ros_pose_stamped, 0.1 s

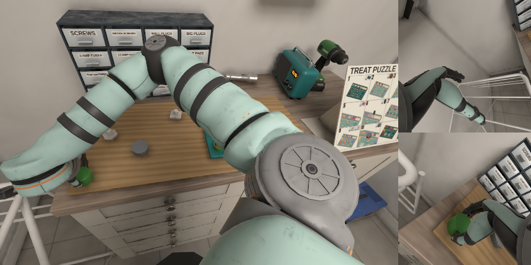R 479 -87 35, 0 0 -100, 82 -57 0, 42, tips 13 13 104, 20 67 105, 5 67 105. L 480 203 369, 0 0 -100, -100 0 0, 81, tips 13 10 103, 18 -89 104, 3 -90 105. Base. Head -52 42. Camera 95 -65 490, 39 -58 -71, -78 -62 8
right_pose: {position: {x: 0.4795, y: -0.0874, z: 0.0351}, orientation: {x: 0.887, y: 0.461, z: 0.000, w: 0.000}}
right_gripper: {position: 0.0415}
right_thumb: {thumb_x: 0.0127, thumb_y: 0.0130, thumb_z: 0.1044}
right_index: {index_x: 0.0202, index_y: 0.0671, index_z: 0.1055}
right_middle: {middle_x: 0.0051, middle_y: 0.0670, middle_z: 0.1052}
left_pose: {position: {x: 0.4803, y: 0.2034, z: 0.3687}, orientation: {x: 0.708, y: -0.707, z: 0.000, w: 0.000}}
left_gripper: {position: 0.0806}
left_thumb: {thumb_x: 0.0127, thumb_y: 0.0103, thumb_z: 0.1033}
left_index: {index_x: 0.0178, index_y: -0.0890, index_z: 0.1043}
left_middle: {middle_x: 0.0034, middle_y: -0.0895, middle_z: 0.1052}
base: {forward: 0.0000, left: 0.0000, turn_left: 0.000}
head: {pan: -0.899, tilt: 0.738}

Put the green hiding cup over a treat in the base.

right_pose: {position: {x: 0.4712, y: -0.1020, z: 0.0456}, orientation: {x: 0.912, y: 0.410, z: -0.001, w: 0.000}}
right_gripper: {position: 0.0257}
right_thumb: {thumb_x: 0.0137, thumb_y: 0.0290, thumb_z: 0.1014}
right_index: {index_x: 0.0192, index_y: 0.0571, index_z: 0.1045}
right_middle: {middle_x: 0.0051, middle_y: 0.0571, middle_z: 0.1032}
left_pose: {position: {x: 0.4806, y: 0.2035, z: 0.3687}, orientation: {x: 0.708, y: -0.707, z: 0.000, w: 0.001}}
base: {forward: 0.0001, left: -0.0001, turn_left: 0.000}
head: {pan: -0.897, tilt: 0.737}
